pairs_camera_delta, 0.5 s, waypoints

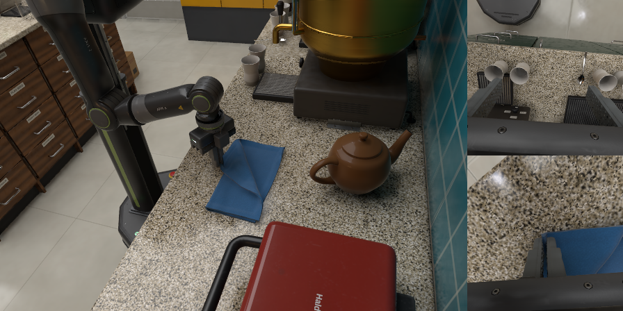R -43 14 927, 9 73 68, 73 -51 45, 4. L 0 -629 1124, 10 73 68, 32 -67 67, 110. Camera 654, -10 -73 -68

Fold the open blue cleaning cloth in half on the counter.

R: position x=+5 y=-3 z=+3 rotation rx=+0.0 ry=+0.3 rz=-0.3 grip=-4 | L: position x=+0 y=+0 z=+0 rotation rx=+0.0 ry=+0.0 rz=+0.0
